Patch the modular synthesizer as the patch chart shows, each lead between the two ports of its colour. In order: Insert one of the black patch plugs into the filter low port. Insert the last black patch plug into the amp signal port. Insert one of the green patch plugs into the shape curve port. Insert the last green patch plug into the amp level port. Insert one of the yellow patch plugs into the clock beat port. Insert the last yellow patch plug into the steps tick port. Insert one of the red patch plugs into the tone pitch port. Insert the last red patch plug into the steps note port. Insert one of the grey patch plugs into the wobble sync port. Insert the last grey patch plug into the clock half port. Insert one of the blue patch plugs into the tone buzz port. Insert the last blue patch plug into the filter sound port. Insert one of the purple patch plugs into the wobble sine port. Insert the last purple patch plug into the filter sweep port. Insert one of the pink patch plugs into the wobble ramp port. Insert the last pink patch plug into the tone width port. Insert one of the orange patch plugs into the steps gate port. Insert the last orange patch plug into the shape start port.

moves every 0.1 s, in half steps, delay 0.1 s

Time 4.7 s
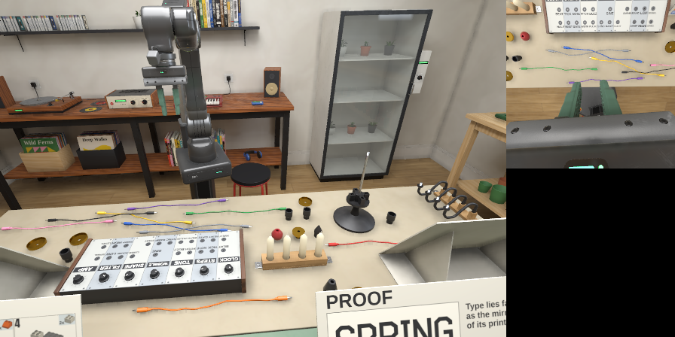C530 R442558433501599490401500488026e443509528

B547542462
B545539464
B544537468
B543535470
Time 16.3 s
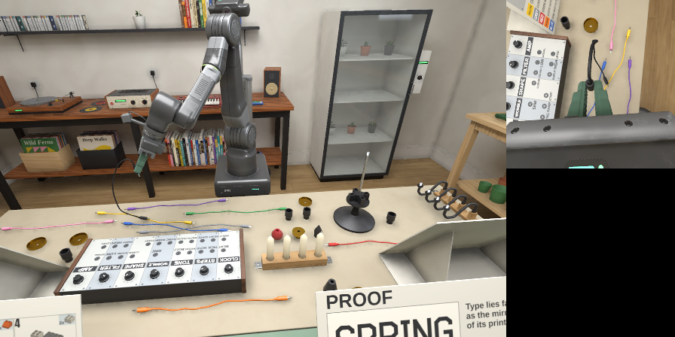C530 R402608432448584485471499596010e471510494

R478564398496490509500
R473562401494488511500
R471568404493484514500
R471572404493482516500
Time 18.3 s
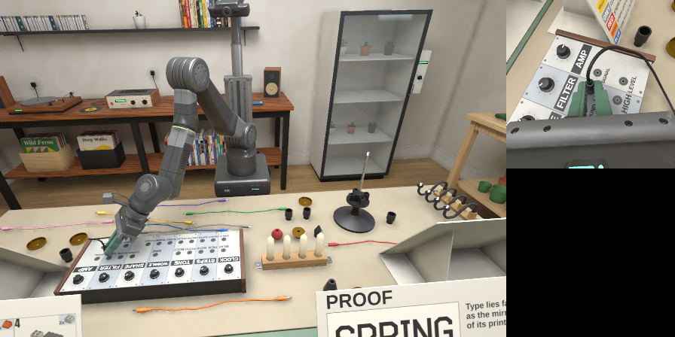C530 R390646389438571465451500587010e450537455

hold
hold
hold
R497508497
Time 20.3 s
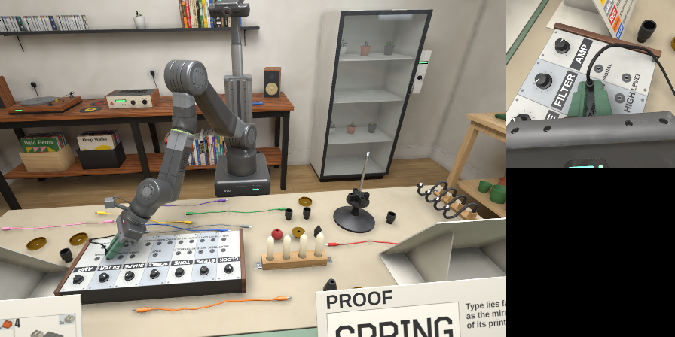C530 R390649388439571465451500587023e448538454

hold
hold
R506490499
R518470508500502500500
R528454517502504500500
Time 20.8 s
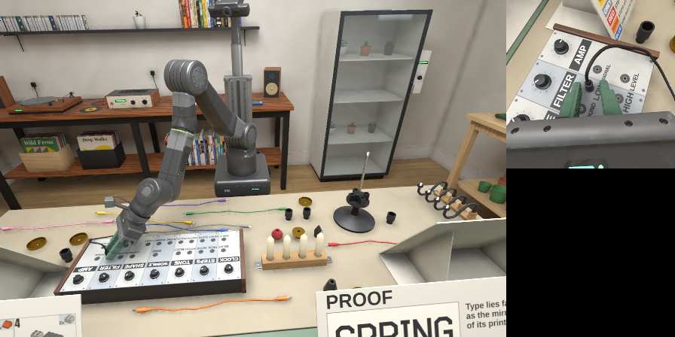C530 R391647389439571465451500587026e450536456

R529444522503504497500
R519452531505510493500
R502472538509520484500
R488496548513526475500
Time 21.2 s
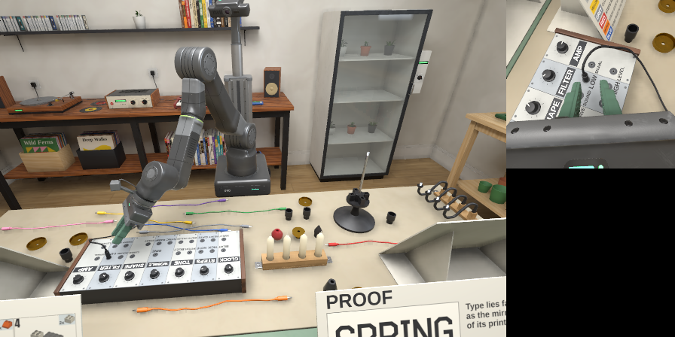C530 R395637396440574471456500590026e458528462

R474510559514526468500
R460514574515522464500
R451514586516514458500
R447508587514506452500
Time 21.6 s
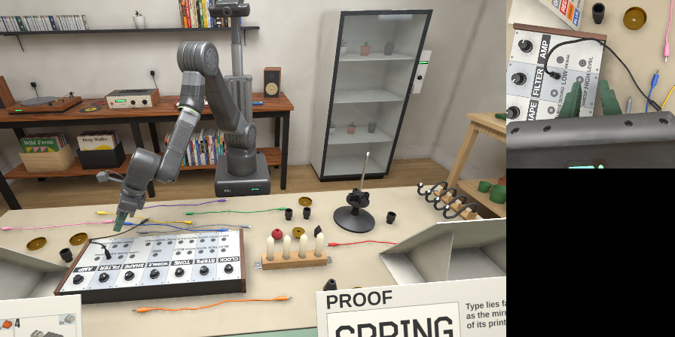C530 R389638411457590488472499596026e453526467

R448500583515502446500
R452494573518500441500
R457490566518498439500
R461492559516498441500
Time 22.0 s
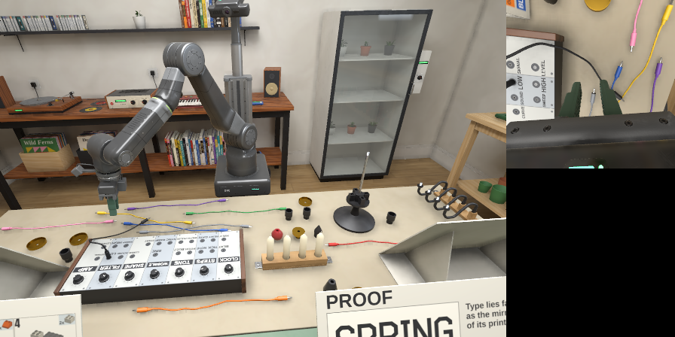C530 R378637429497600500473500596026e437530471

R465498555517500445500
R472510543515500454500
R483524526510500469500
R493526514506500482500
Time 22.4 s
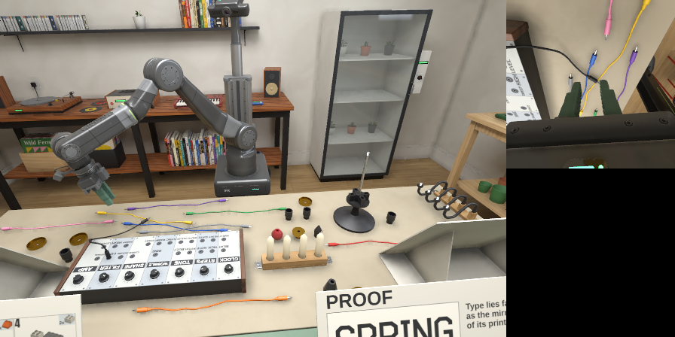C530 R371638440534594509472500596026e421542470

hold
R500506500
hold
hold
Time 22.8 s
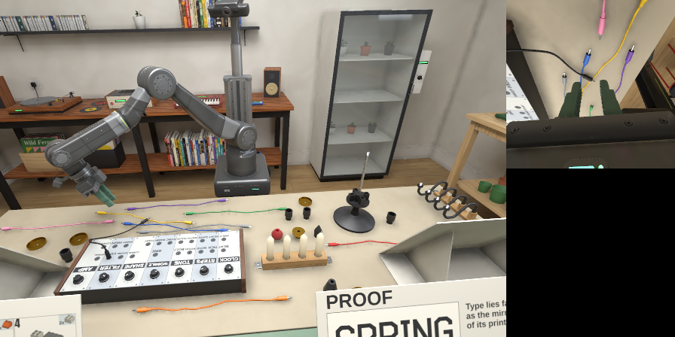C530 R371640441539592511472500596026e420544469

R514510497502488498490
R528518498503476493500
R539528500504468489500
R542534503506462489500
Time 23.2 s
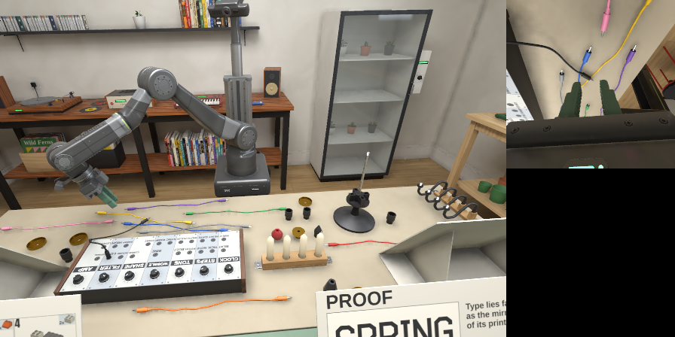C530 R375642442540590517461500592026e421546466

R544536503508458490500
R544534503510458490500
R542534503510460490500
R540536504510460490500
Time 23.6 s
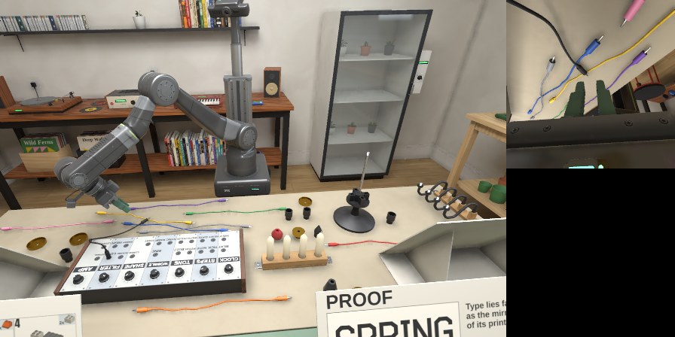C530 R385651443539584537431500573016e424550459

R537536502509462492500
R535540501509466494500
R525542501507476496500
R513540501503488497500
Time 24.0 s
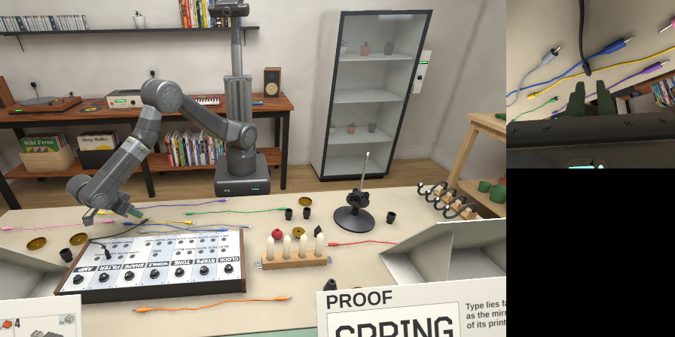C530 R392658444533580551416500555016e428554452

R505534505
R503526505
R502514502
hold
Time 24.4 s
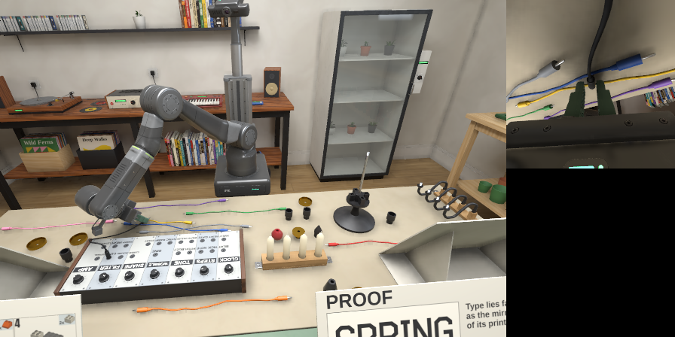C530 R393664445532579552415500552016e427556451

hold
R500502498500500500484
hold
hold
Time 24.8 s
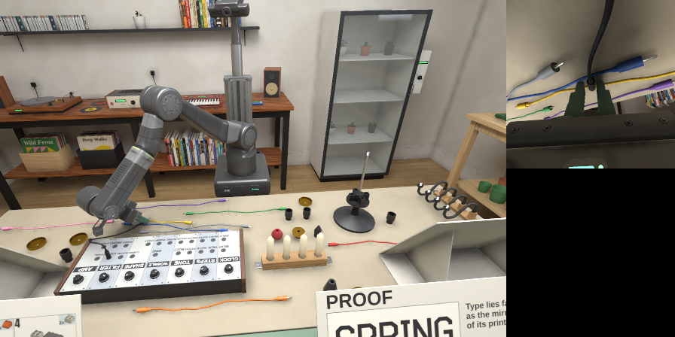C530 R393664445532579552415500552011e427557451

R501502496
hold
hold
hold
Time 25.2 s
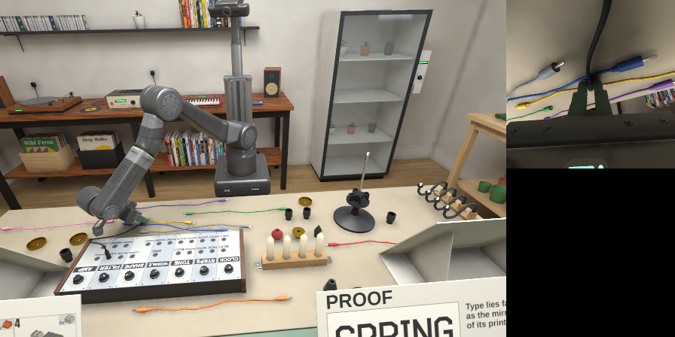C530 R393664445532579552415500552010e427557451

R496484491495496505500
R492466479486492509500
R486462462471486516500
R480470443457480521500
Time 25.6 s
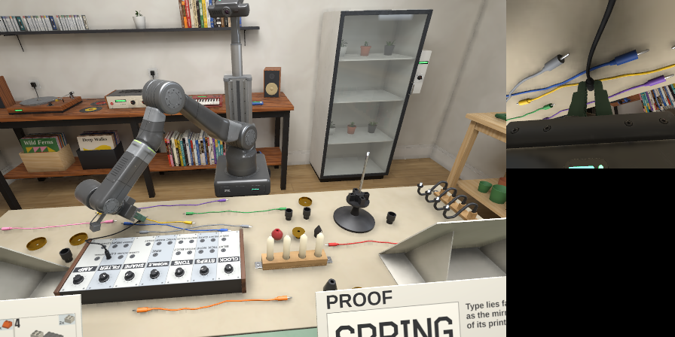C530 R391659441523587544412500547010e431549454

R475472430448476523500
R475468421445472522500
R475448411445472520500
R479432402442472516500
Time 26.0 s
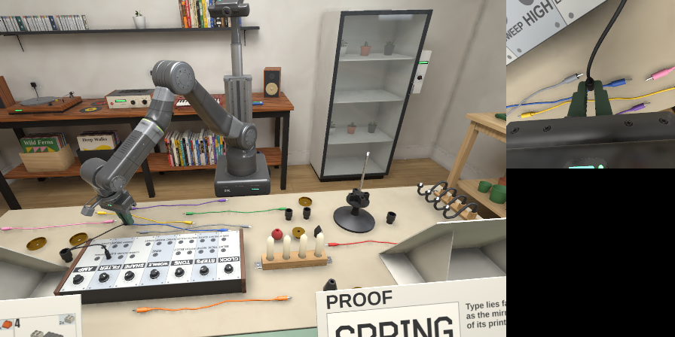C530 R386650424502600508404500528010e439536462

R484438403441474512500
R486452407441476510500
R487468409438476507500
R490480414438476505500
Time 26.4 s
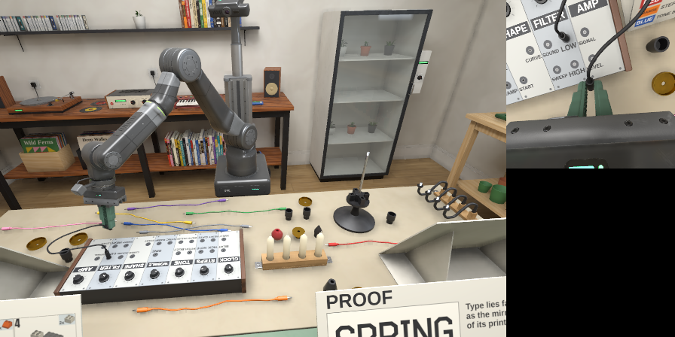C530 R383639404497593463400500509010e441530468

R494496422441478502500
R498510431447480499500
R497526449461486498500
R499536467475492499500
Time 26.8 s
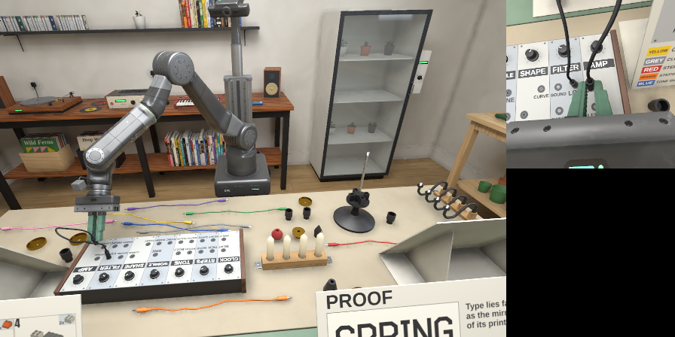C530 R381640390503573432400500495010e433535468

R503526483487496499500
hold
hold
hold
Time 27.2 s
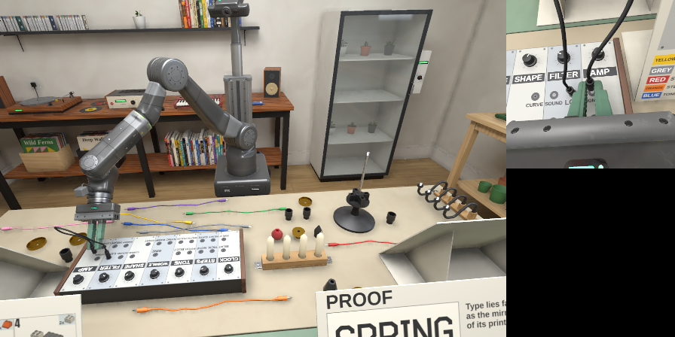C530 R382643388505569428400500493010e431538467

hold
hold
R502504498
R502506498
hold
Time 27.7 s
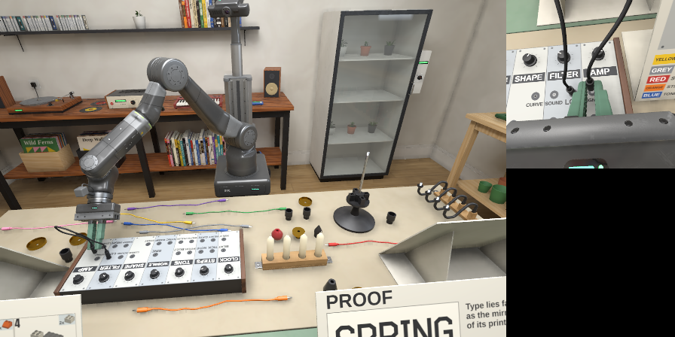C530 R382643388505569428400500493010e430538467

hold
hold
R499506496
R499512494
R501512494
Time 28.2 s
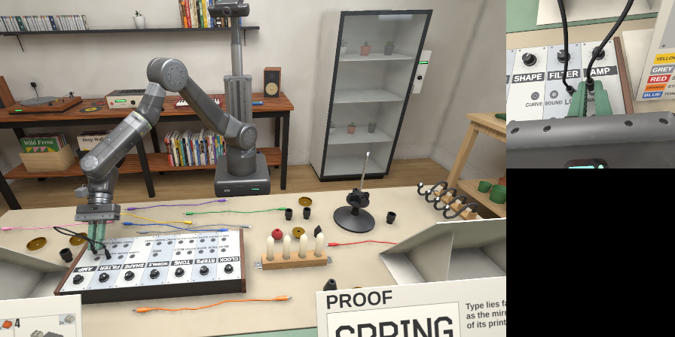C530 R381644388505569428400500493010e430539466

R501510496
R500512498
R500514498
hold
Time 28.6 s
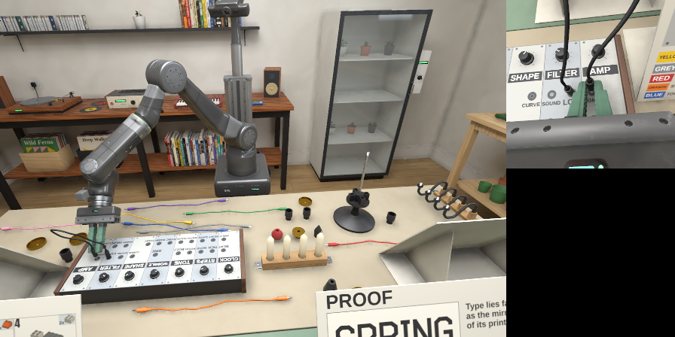C530 R381646387505569428400500493010e429540466

hold
hold
hold
R501510496
R501516496
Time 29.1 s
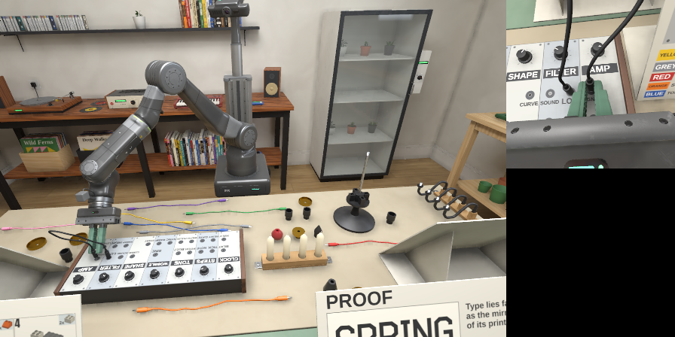C530 R381647388505569428400500493010e429540465

R501520494
R501520494
R501520494
R500520492
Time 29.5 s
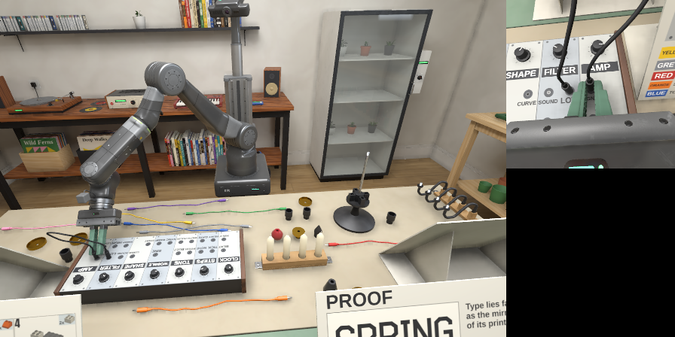C530 R381649388505569427400500493010e428541465

hold
R500512492
R498506492
R499502494
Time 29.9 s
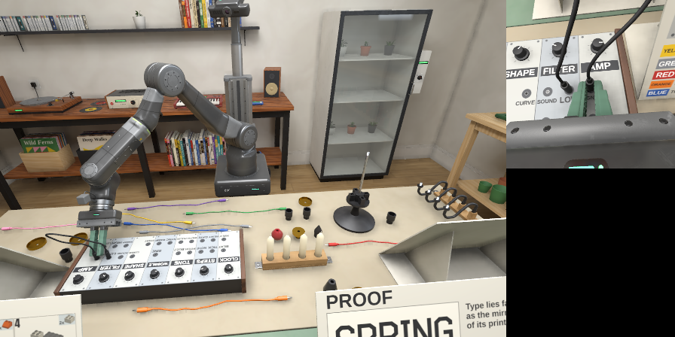C530 R381649388505569428400500493010e428542465

R499500494
hold
hold
R499500494500500500516
hold
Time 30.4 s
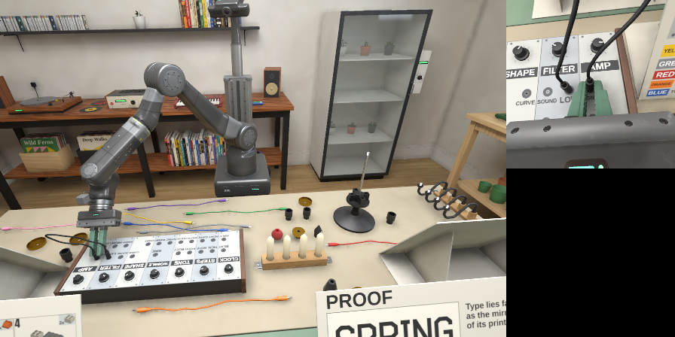C530 R381649388506569428400500493010e428541465

hold
hold
R499492504
R500472520
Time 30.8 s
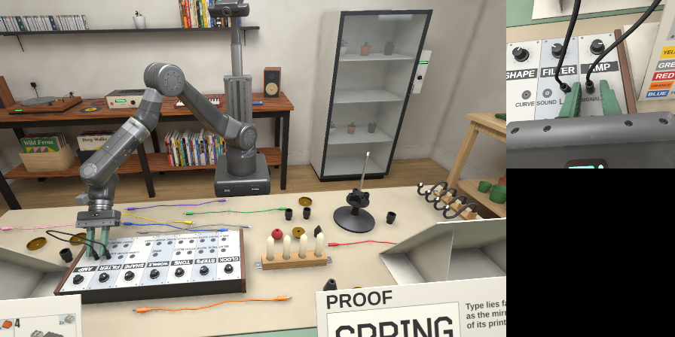C530 R381649387506569428400500493026e428541465

R504458536502498502500
R507452543506492501500
R518462547517484503500
R534484554530474506500
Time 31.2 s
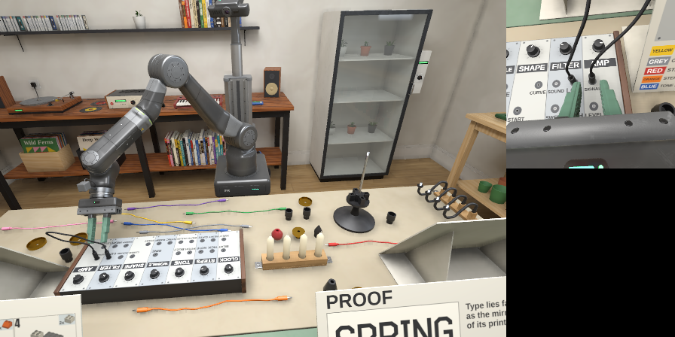C530 R382639396508572431401500489026e433532472

R547502559540464508500
R556516560545460511500
R562522561544458515500
R565522566543458520500
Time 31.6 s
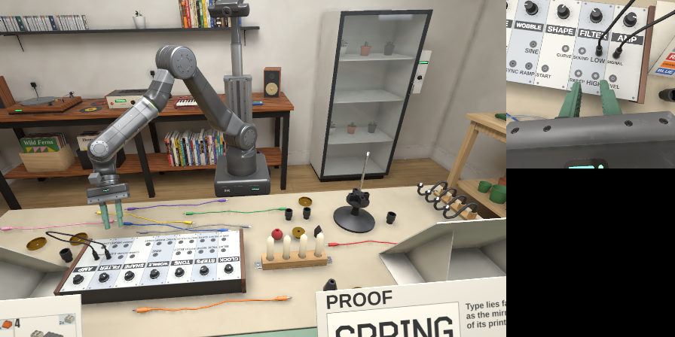C530 R392639409517589458407500462026e440528472

R568520571542458524500
R576520572538456527500
R581522575537458529500
R584526580535460531500
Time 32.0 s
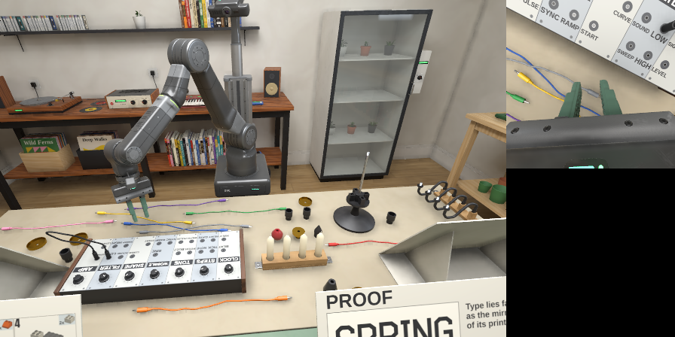C530 R410644428505600494427500432026e454522473

R580526577534460536500
R570524569531460538500
R559518559527460539500
R552506550522458538500
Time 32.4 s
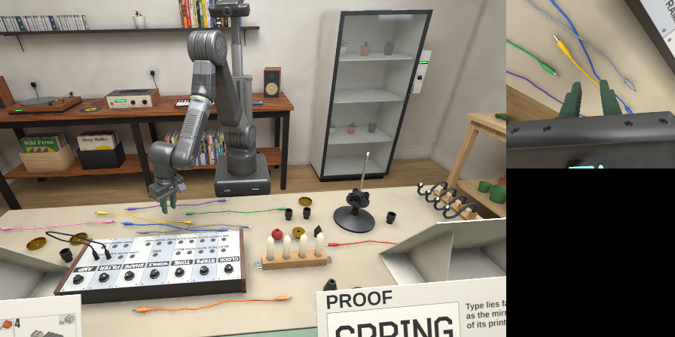C530 R424648442479597513447500415026e469519473

R546498541518456539500
R542496534512454538500
R537496529510454539500
R532498524506456538500
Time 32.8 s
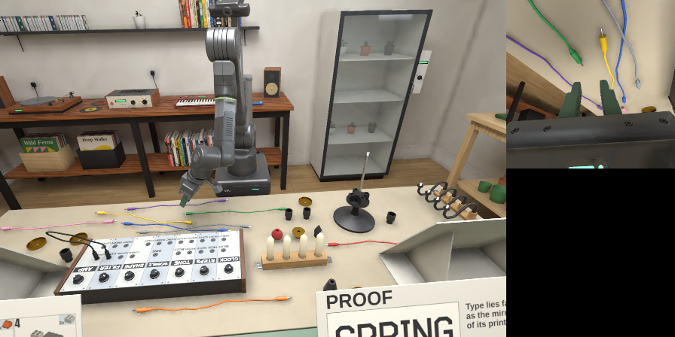C530 R434647452447584511479500402026e480517473

R522508516502462530500
R510522508502472520500
R500526502500484510500
R500514498
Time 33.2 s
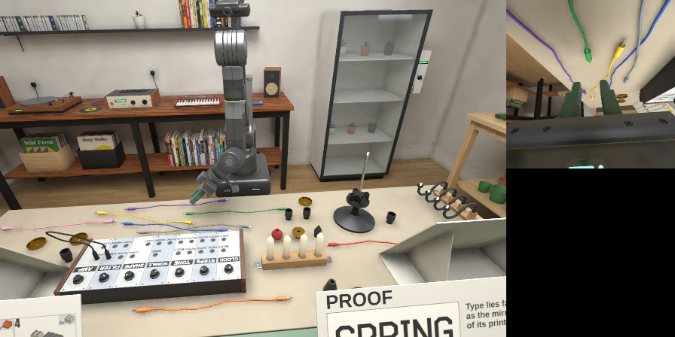C530 R438650456430571498504501400026e481522465

hold
hold
hold
R489522496500500498500
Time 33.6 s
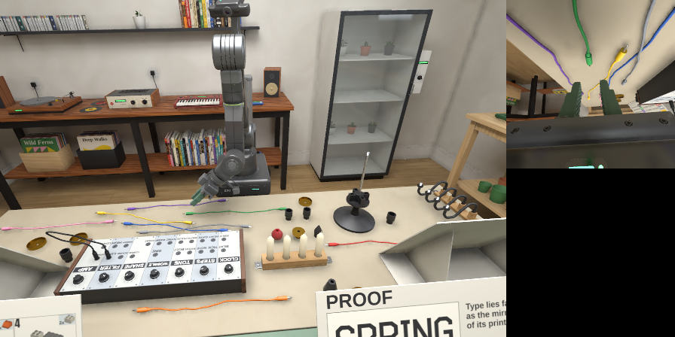C530 R438651456429571496505500400026e481522465

R481542496501500496500
R479550496501500496500
R483548495499498496500
R487540497
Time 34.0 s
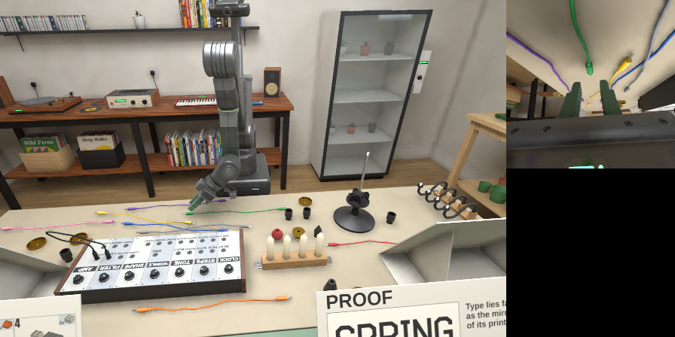C530 R434660456432573496506500400026e471530455

R491530496
R497516495
R499506496
hold
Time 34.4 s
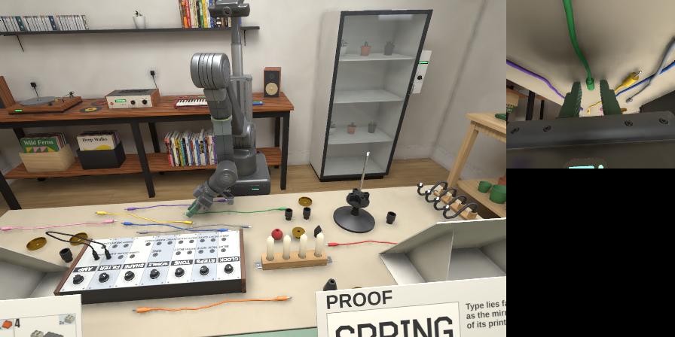C530 R433664456432573496506500400026e468534452

hold
hold
hold
R501498496
R501498494
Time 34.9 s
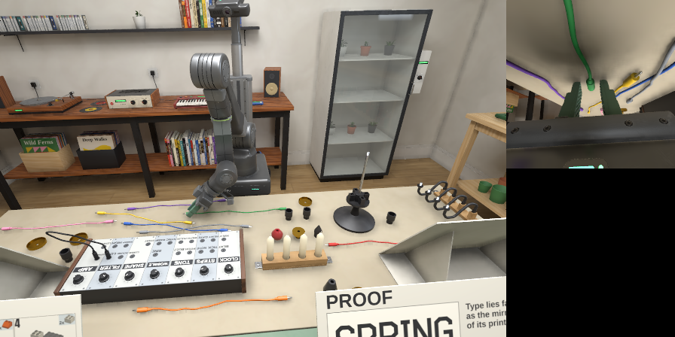C530 R432664456432573496506500400026e468534452

hold
hold
hold
R499504496501500504500
R499506496501500506500
